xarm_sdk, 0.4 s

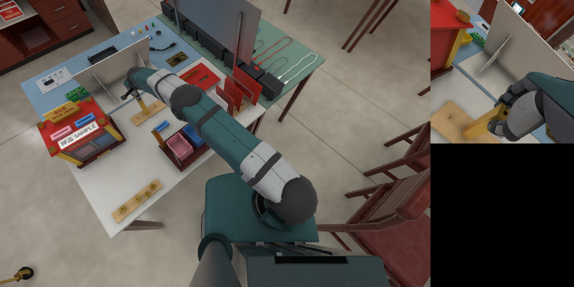R 597 567 958, -2 2 -100, 73 68 0, 19, tips 15 27 124, 21 61 125, 4 62 125. Base. Head 0 66. Camera 0 173 1717, 41 0 -91, 0 -100 0
arm.set_servo_cartesian([597.5, 567.2, 957.7, 180.0, -1.9, 132.8])
arm.set_gripper_position(172)
arm.move_thumb(15.2, 27.1, 124.0)
arm.move_index(20.8, 61.4, 125.2)
arm.move_middle(4.0, 61.8, 124.9)
base.move(0.0, 0.0, 0.0)
head.move(-0.1, 65.9)

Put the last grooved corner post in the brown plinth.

arm.set_servo_cartesian([597.5, 566.7, 971.1, 180.0, -1.8, 132.8])
arm.set_gripper_position(40)
arm.move_thumb(16.1, 43.8, 119.5)
arm.move_index(20.8, 49.4, 121.2)
arm.move_middle(4.4, 57.0, 123.1)
base.move(-0.1, 0.0, 0.0)
